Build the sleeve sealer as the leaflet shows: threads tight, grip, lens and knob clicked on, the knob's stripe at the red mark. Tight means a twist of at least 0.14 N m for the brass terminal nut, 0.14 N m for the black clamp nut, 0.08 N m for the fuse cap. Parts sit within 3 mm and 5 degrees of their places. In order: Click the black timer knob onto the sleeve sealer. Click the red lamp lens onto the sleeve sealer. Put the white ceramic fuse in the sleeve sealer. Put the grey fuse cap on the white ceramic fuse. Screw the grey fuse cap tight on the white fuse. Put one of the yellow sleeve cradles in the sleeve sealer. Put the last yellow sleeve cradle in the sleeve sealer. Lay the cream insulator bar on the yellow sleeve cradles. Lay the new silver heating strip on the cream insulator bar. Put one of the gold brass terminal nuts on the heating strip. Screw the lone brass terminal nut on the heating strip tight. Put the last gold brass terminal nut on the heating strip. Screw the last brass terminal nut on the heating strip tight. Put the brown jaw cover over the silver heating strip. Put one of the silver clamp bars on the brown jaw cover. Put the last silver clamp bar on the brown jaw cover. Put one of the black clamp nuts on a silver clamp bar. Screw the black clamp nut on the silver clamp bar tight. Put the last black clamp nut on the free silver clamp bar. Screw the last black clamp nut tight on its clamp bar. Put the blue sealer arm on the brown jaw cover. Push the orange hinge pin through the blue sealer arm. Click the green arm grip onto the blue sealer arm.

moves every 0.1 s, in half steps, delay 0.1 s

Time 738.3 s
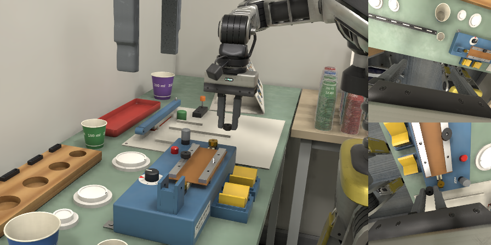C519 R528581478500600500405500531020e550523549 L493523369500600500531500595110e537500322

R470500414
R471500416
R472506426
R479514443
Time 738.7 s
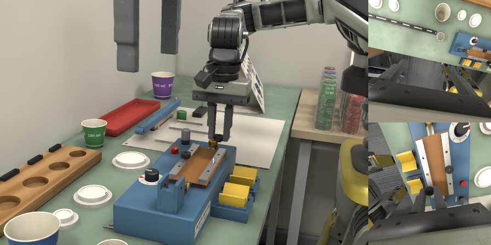C519 R522581459501600501405500531020e537525532 L493524369500600500531500595110e537500322

R488524468
R495528491
R498522501
R501512502
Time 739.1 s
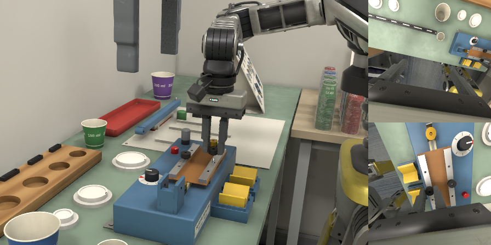C519 R519586454500600500405500531020e534528524 L493524369500600500531500595110e537500322

hold
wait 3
R501500502
hold
R501502502
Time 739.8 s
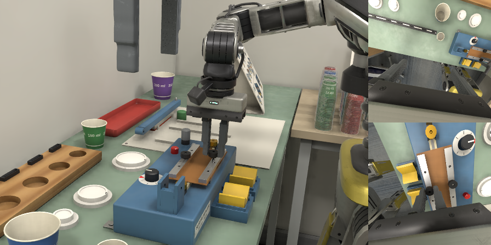C519 R519587454500600500405500531020e534528524 L493524369500600500531500595110e537500322

hold
R500502500
R500502500
hold
